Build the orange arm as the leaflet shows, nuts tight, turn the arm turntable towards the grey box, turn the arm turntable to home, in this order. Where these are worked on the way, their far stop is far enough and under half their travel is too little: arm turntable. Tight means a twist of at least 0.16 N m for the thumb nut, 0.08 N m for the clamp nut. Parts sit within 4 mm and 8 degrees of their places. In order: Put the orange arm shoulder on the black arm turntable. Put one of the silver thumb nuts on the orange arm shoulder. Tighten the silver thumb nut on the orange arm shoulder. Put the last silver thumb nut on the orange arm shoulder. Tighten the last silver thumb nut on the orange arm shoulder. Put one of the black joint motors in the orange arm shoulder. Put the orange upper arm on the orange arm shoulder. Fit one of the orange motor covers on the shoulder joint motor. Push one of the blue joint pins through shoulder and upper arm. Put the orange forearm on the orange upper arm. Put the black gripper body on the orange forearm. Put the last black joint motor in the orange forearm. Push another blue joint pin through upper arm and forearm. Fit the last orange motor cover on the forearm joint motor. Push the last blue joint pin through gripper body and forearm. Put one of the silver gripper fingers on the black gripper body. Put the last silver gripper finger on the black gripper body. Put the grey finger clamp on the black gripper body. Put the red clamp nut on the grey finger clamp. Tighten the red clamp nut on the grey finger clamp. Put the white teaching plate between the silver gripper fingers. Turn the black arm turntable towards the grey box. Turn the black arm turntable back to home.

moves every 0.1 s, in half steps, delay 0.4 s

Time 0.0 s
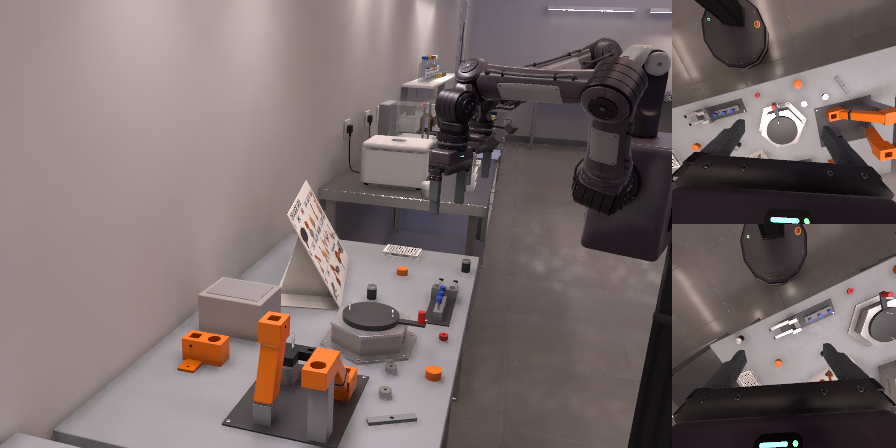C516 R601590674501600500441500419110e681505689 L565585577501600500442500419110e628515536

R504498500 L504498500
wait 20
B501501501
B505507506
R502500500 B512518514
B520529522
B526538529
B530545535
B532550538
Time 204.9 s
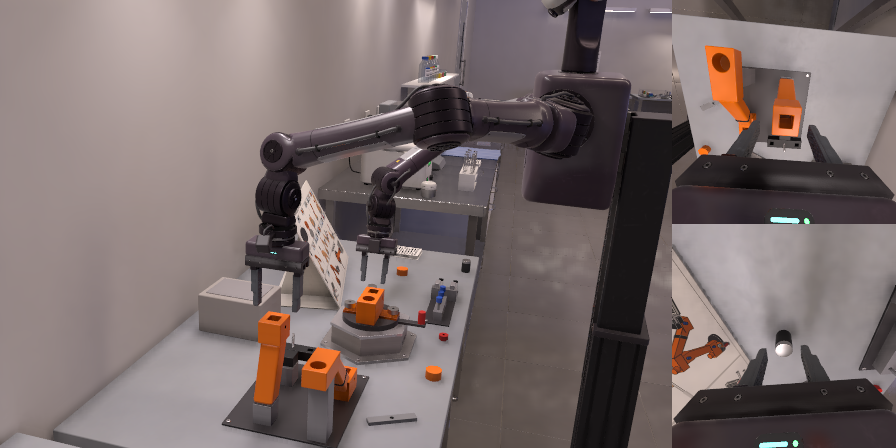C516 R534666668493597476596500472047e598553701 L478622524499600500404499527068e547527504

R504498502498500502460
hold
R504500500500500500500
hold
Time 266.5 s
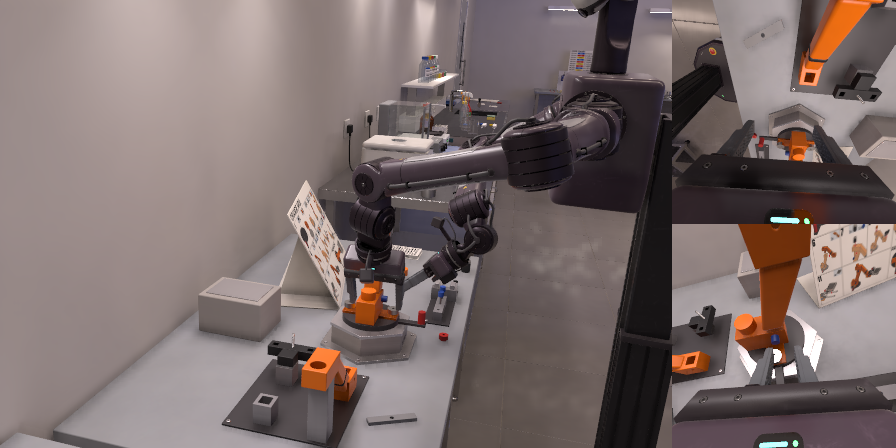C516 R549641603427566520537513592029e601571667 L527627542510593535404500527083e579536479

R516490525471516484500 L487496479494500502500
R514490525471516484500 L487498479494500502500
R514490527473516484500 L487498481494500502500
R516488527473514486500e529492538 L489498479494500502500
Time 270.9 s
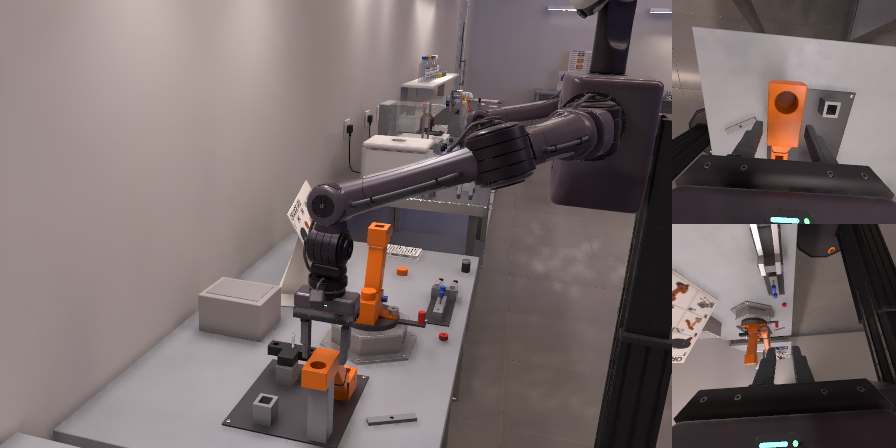C516 R598605689478558421596500473023e681539718 L502640507500600500404500527059e568539488

hold
hold
hold
L502498498500500500503
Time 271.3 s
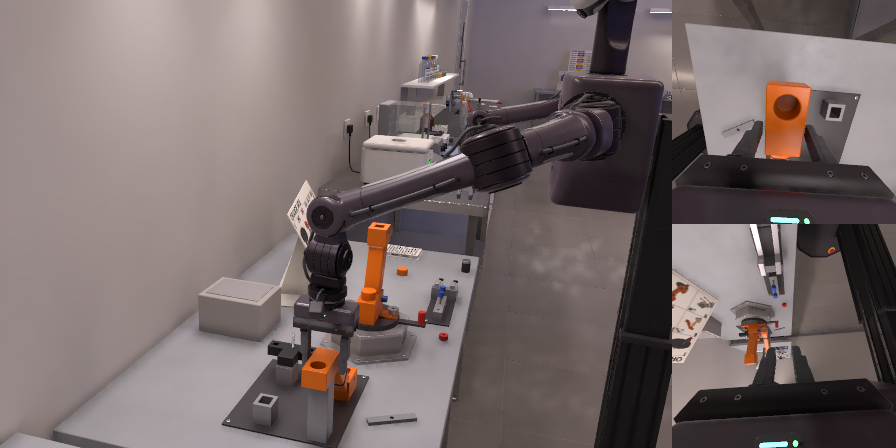C516 R598605689478558421596500473023e681539718 L502644507500600500404500527059e567540489

L502498498500500500495
hold
hold
L502498500500500500496
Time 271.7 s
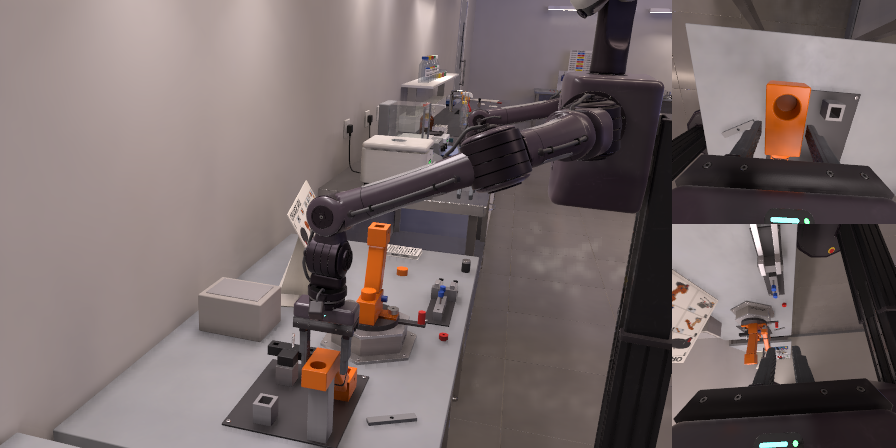C516 R598605689478558421596500473023e681539718 L502644507500600500404500527062e567540490

hold
L502498500500500500460
L504500500500500500460
L502500500500500500490
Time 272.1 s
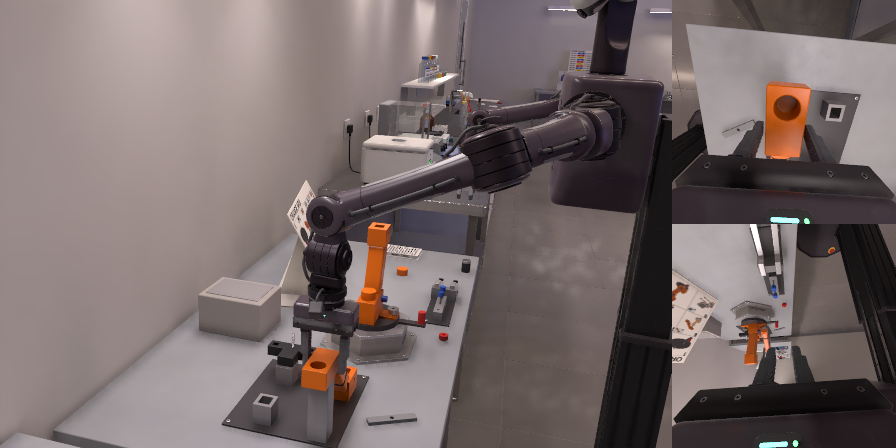C516 R598605689478558421596500473023e681539718 L502644506500600500404500527053e567540490

L502500500500500500490
L504500500500500500490
hold
hold
hold
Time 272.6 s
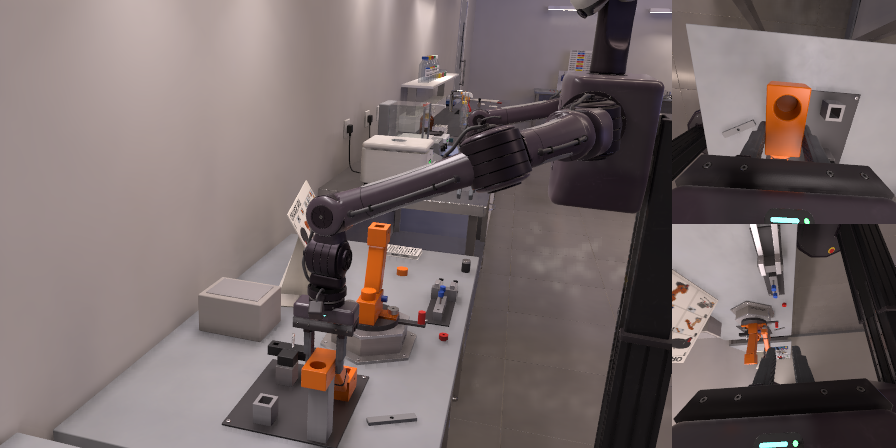C516 R598605689478558421596500473023e681539718 L502644506500600500404500527046e567540490

hold
L502498500
L504496500
L504494500
R504498500 L502490500
L502486500
L502484500
L502486500
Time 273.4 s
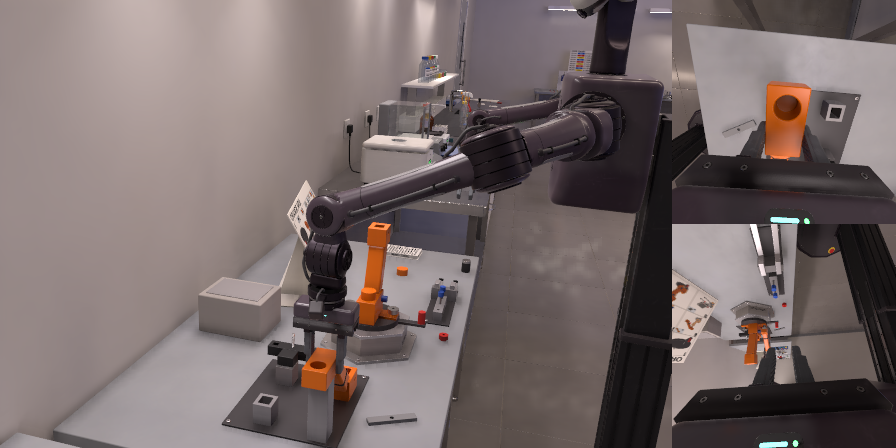C516 R598605689478558421596500473023e681539718 L502644506500600499404500527046e567540490

L502486500
L502486500
L502486500
L504484500
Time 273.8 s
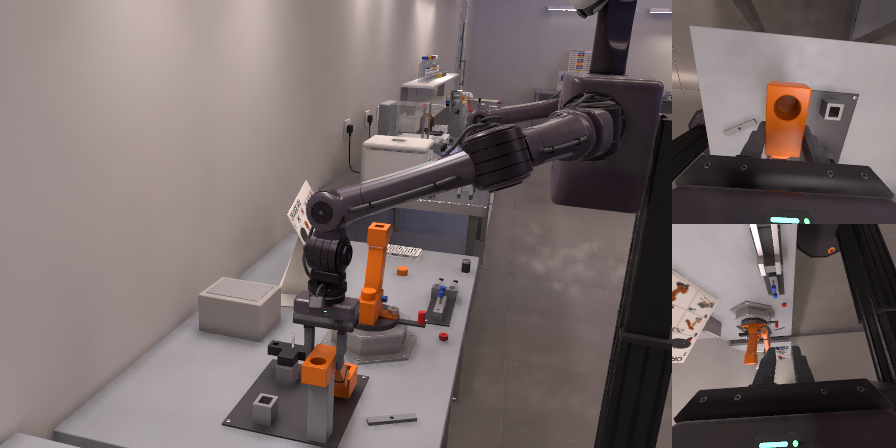C516 R598605689478558421596500473023e681539718 L502642506500600499404500527046e567539489

L504484500
L502486500
L502488500
L502488500
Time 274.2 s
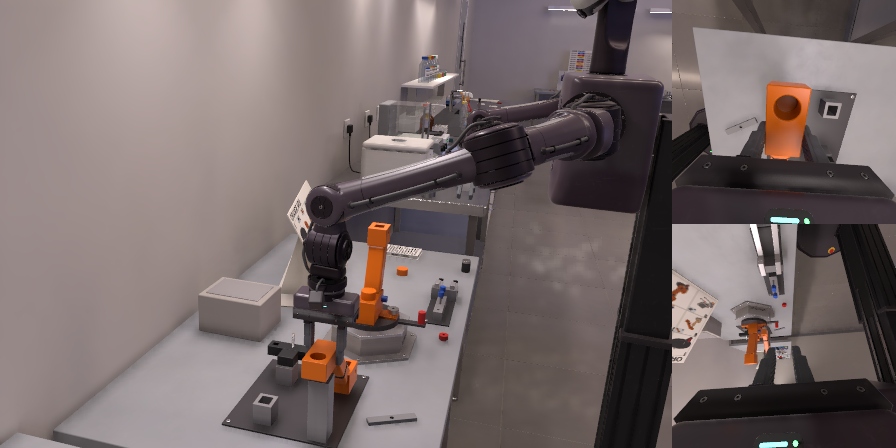C516 R598605689478558421596500473023e681539718 L502640506500600499404500527046e568539489

L502486500
L502486500
L502488498
L504490500
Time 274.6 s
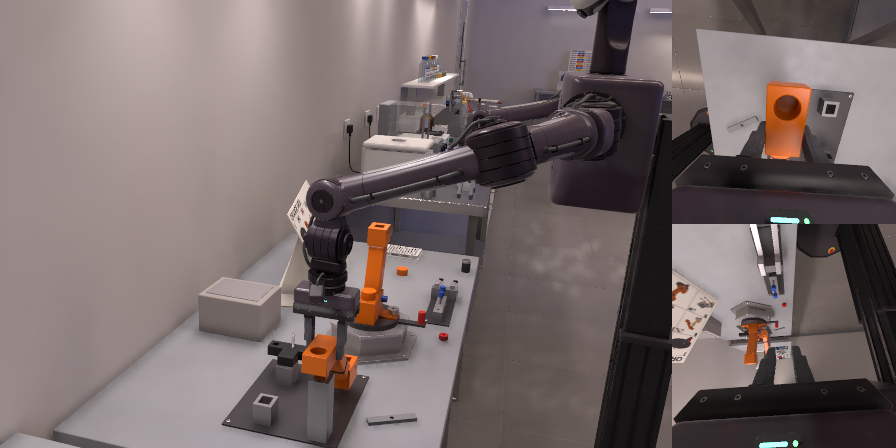C516 R598605689478558421596500473023e681539718 L502637506500600499404500527046e568538488

L504492500
L504494500
hold
hold
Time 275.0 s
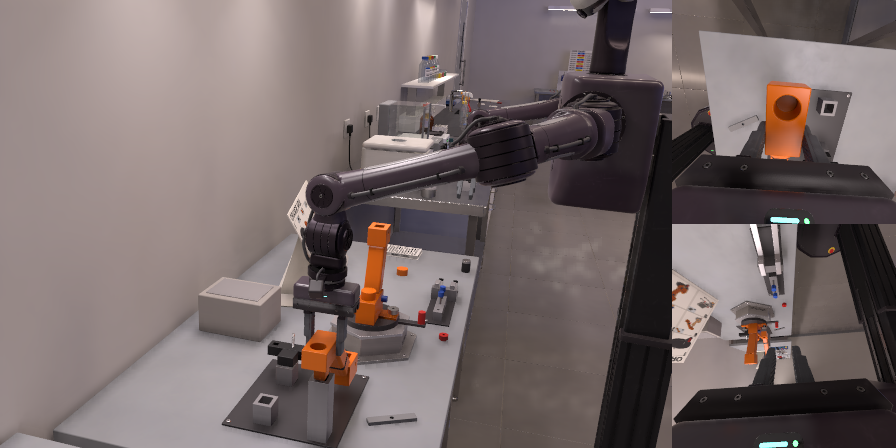C516 R598605689478558421596500473023e681539718 L502635506500600499404500527046e569537487

hold
L508480505
L513462511
L521446516
L526432522
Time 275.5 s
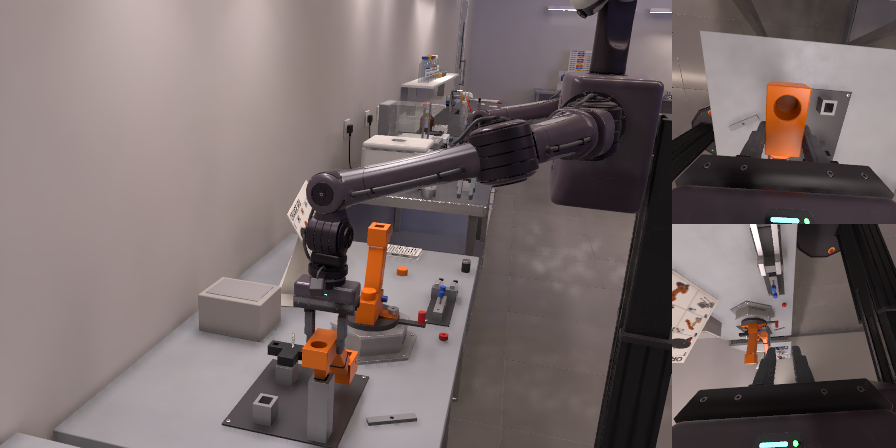C516 R598605689478558421596500473023e681539718 L502634506500600499404500527046e569537487

L532420530e515476487
L535418541e513468493
L540426555e506460498
L543438567502500498500e500456504
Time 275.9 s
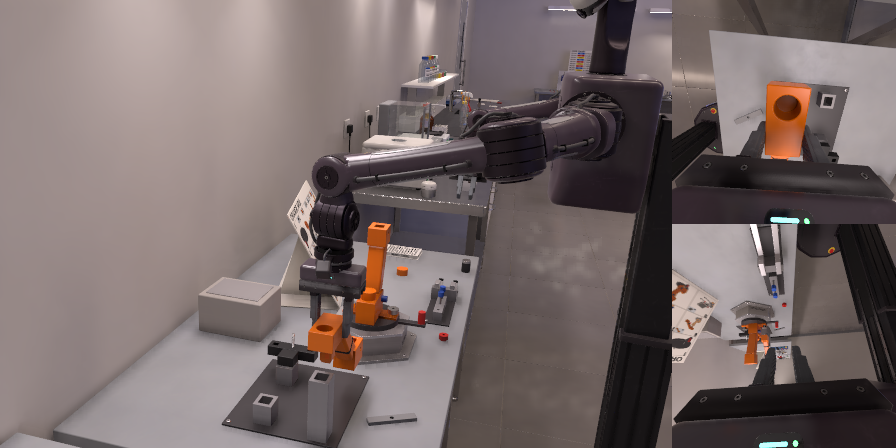C516 R598605689478558421596500473023e681539718 L505626509500600499404500527046e571535485

L547450576e495458510
L548464580502500498500e489466515
L548470582e485476517
L548472584504500498500e480474523
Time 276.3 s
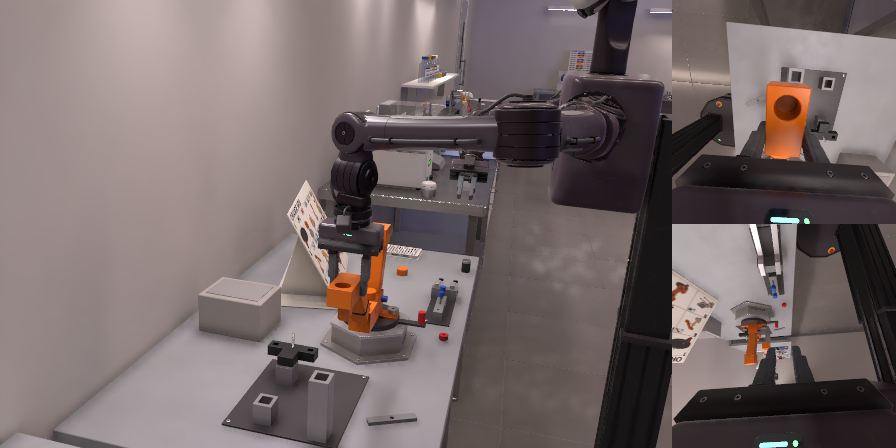C516 R598605689478558421596500473023e681539718 L513609520499600499404500527046e575529482

L546472584e478466530
L546472584e475464536
L546472586504500498500e473460542
L546472588e474454548
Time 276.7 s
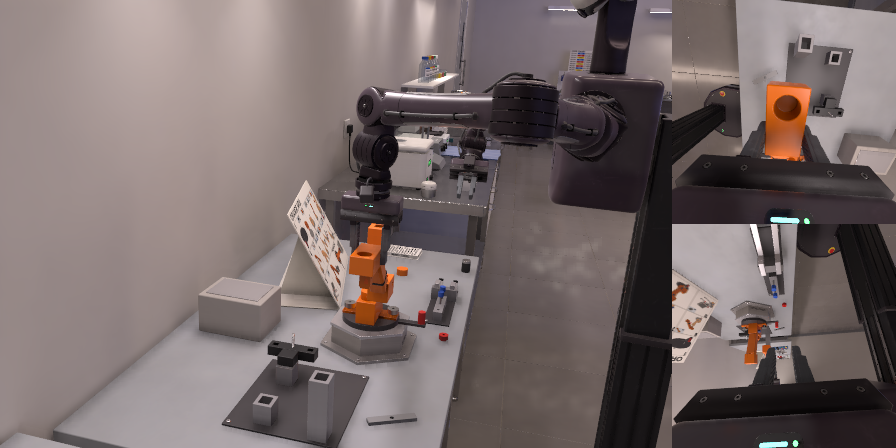C516 R598605689478558421596500473023e681539718 L523601538500600500404500527046e574521484

L544476587e472460556
L542480587e469470562
L537482591e467470570
L535486593e472460580
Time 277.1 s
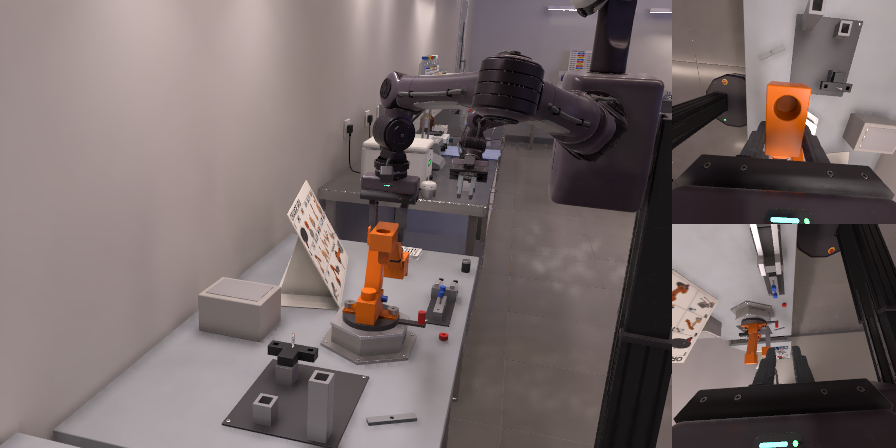C516 R598605689478558421596500473023e681539718 L533595557500600502404500527046e569514491

L531492595e476462586
L527494594e477478589
L525496594e479488589
L519496594e483494591
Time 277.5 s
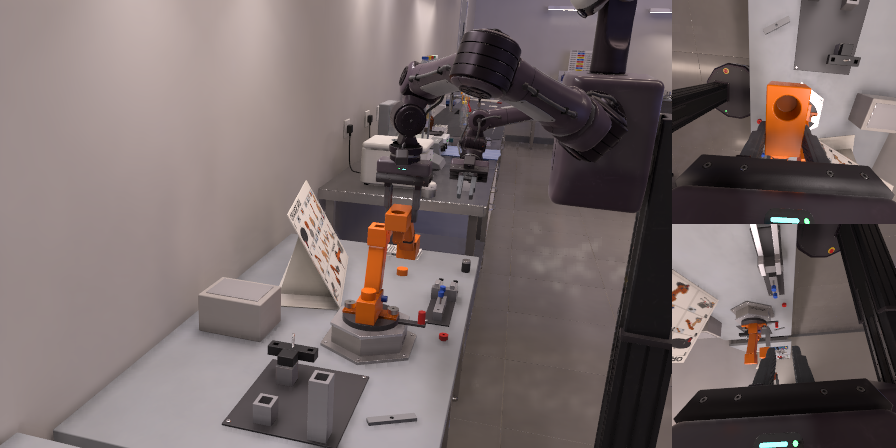C516 R598605689478558421596500473023e681539718 L541592578501600502404500527046e562505504

L495498590e485500589
L468498580504500500500e492504584
L444500556e495506566
L436502531
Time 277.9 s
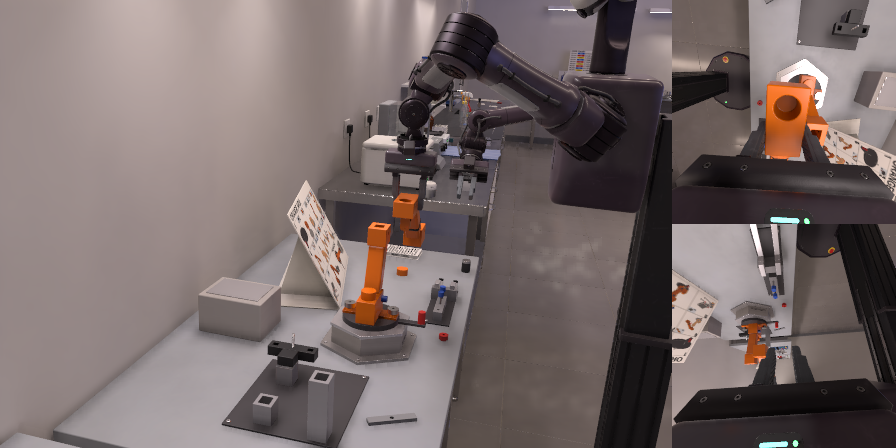C516 R598605689478558421596500473023e681539718 L547591600501600502404500527046e557499524

L451512512
L476522500
L494514498
hold
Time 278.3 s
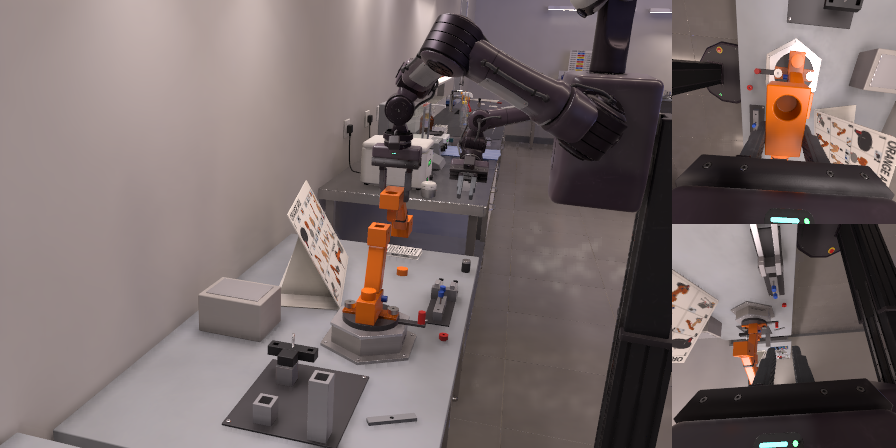C516 R598605690478557421596500473023e681539718 L538591616501600503404500527046e555499542

hold
hold
L500498496
hold
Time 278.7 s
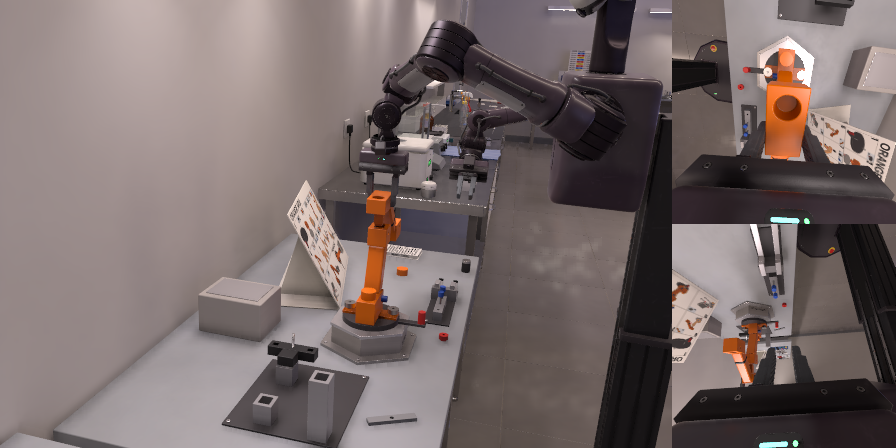C516 R598605689478558421596500473023e681538718 L533595617501600503404500527046e554502545

L500498494
L499498492
hold
L500498496
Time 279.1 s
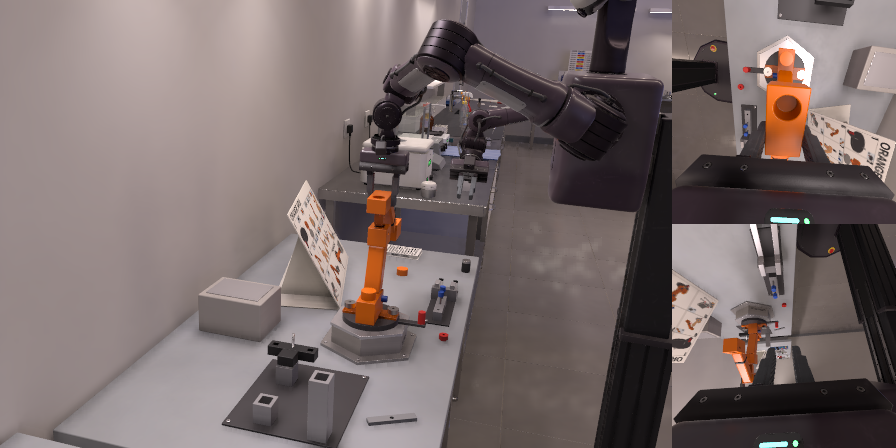C516 R598605689478558421596500473023e681538718 L533595617501600503404500527046e554502546

hold
hold
hold
hold
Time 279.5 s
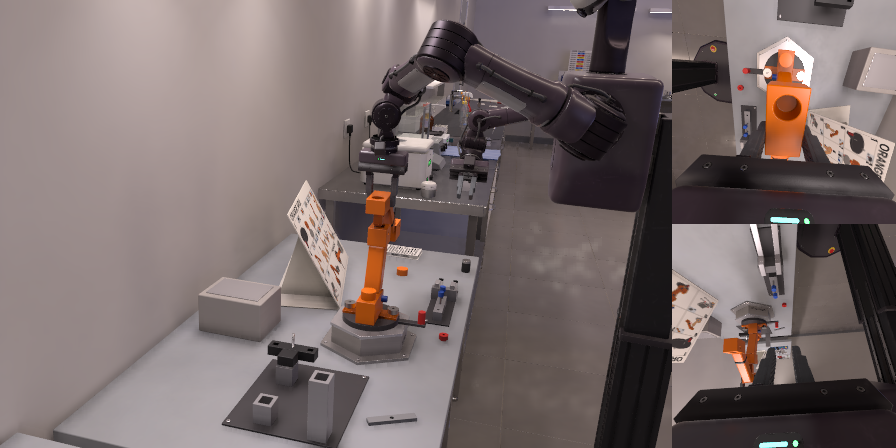C516 R598605689478558421596500473023e681538718 L532595616501600503404500527046e554502545

L504496496
L506496496
L508498497
L506500498
L504502498
L502504498
L502504496
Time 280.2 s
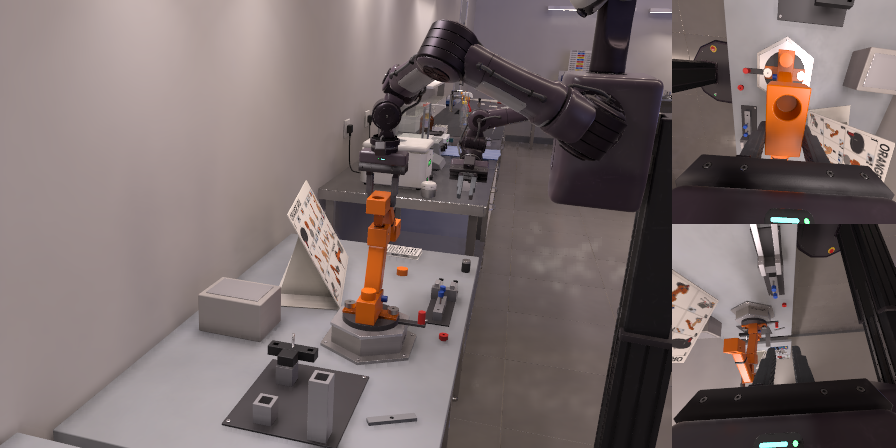C516 R598605689478558421596500473023e681538718 L532595616501600503404500527046e554502545

L502504496
L502504496
L502504498
L502502498
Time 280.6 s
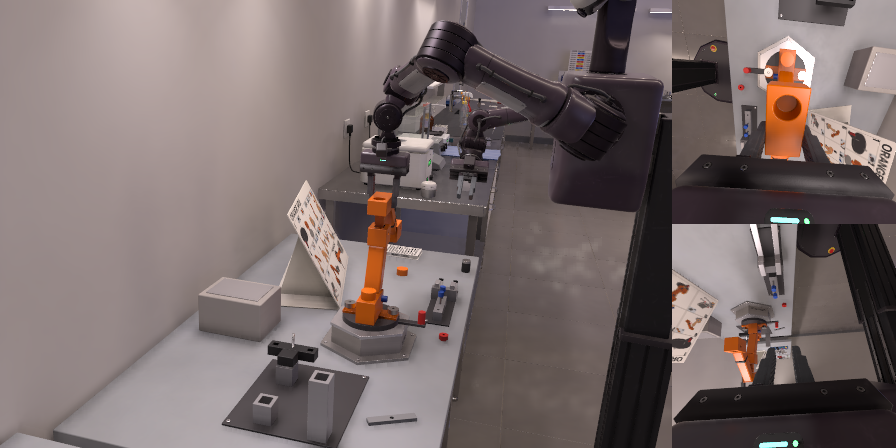C516 R598605689478558421596500473023e681538718 L533596617501600503404500527046e554502545

hold
L502500498
hold
hold
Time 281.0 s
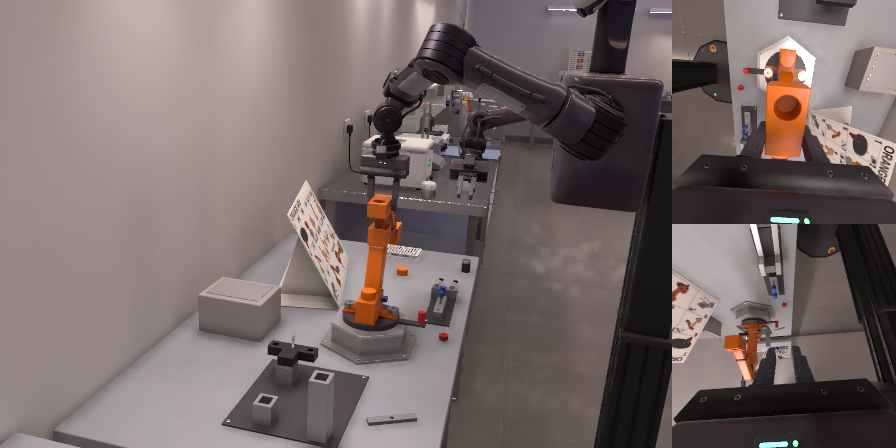C516 R598605689478558421596500473023e681538718 L533597616501600503404500527046e553503545

hold
hold
hold
hold
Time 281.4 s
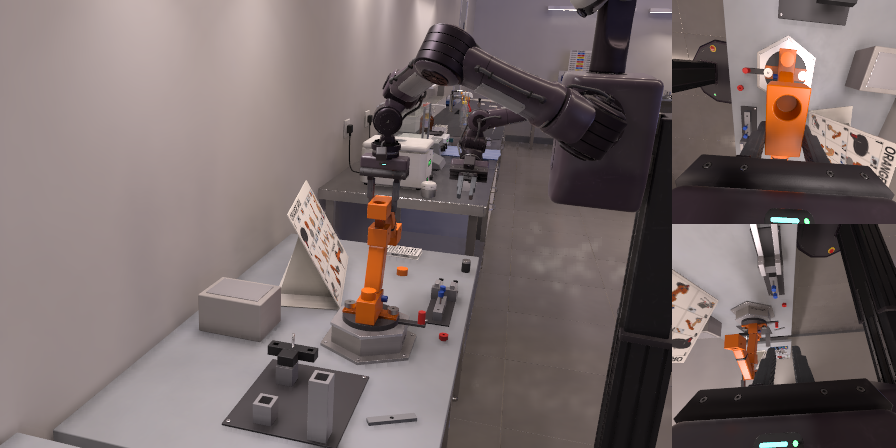C516 R598605689478558421596500473023e681538718 L533598617500600503404500527046e553503545

L504496498
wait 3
L502498498
L502502498
L502504498
L502506498
L502508498
L502508498
L502508498
L502508498
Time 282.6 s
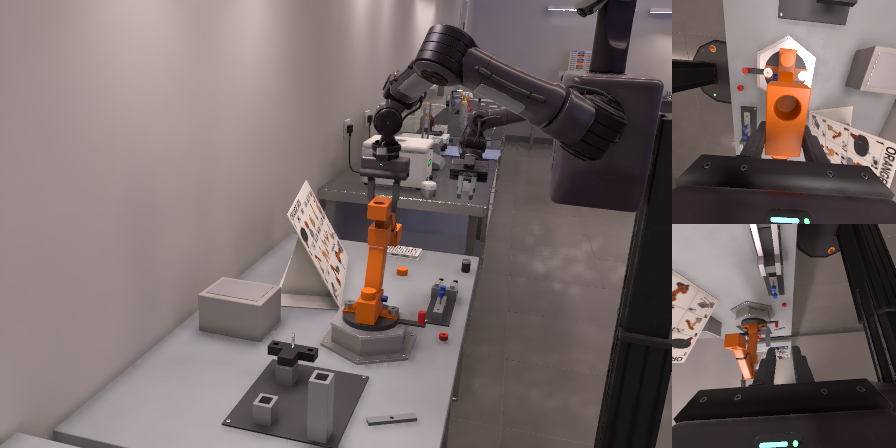C516 R598605689478558421596500473023e681538718 L533598617500600503404500527046e553504546

L502508498
L502508498
L502510498
L502510498
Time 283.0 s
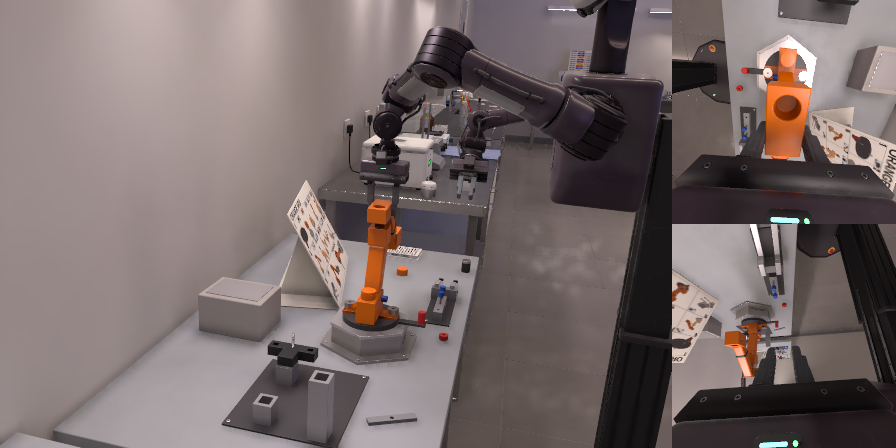C516 R598605689478558421596500473023e681538718 L533601617501600503404500527046e553505546

L502510498
L502510498
L502510498
L502508498
